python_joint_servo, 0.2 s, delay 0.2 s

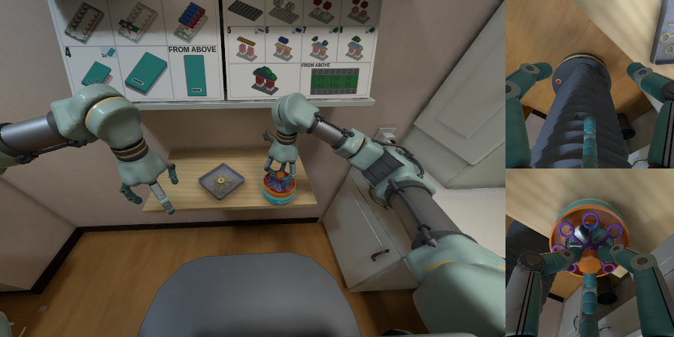R joints 76 25 -64 95 135 -143 -153, 514 -122 101, -1 -1 -100, 8 -100 0, 23, tips 0 -19 145, 16 9 145, -18 10 145. L joints 96 52 -82 125 -122 122 11, 395 233 161, 0 0 -100, 94 -35 0, 99, tips 0 58 147, 50 -29 147, -50 -29 147. Torso joints 295. Base. Head -3 44. Camera 106 -3 534, 72 -4 -70, -5 -100 0
right.servo_j([1.320, 0.438, -1.119, 1.662, 2.351, -2.504, -2.667])
right.gripper.move(0.023)
right.move_thumb(0.000, -0.019, 0.145)
right.move_index(0.016, 0.009, 0.145)
right.move_middle(-0.018, 0.010, 0.145)
left.servo_j([1.682, 0.910, -1.428, 2.179, -2.122, 2.128, 0.195])
left.gripper.move(0.099)
left.move_thumb(0.000, 0.058, 0.147)
left.move_index(0.050, -0.029, 0.147)
left.move_middle(-0.050, -0.029, 0.147)
torso.move(0.295)
base.move(0.000, 0.000, 0.000)
head.move(-0.049, 0.769)

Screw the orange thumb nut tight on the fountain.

right.servo_j([1.382, 0.464, -1.239, 1.664, 2.284, -2.330, -2.227])
right.gripper.move(0.008)
right.move_thumb(0.000, 0.003, 0.133)
right.move_index(-0.014, -0.006, 0.124)
right.move_middle(0.012, -0.008, 0.124)
left.servo_j([1.683, 0.909, -1.428, 2.178, -2.121, 2.129, 0.193])
left.gripper.move(0.100)
left.move_index(0.050, -0.028, 0.147)
base.move(0.000, 0.000, 0.001)
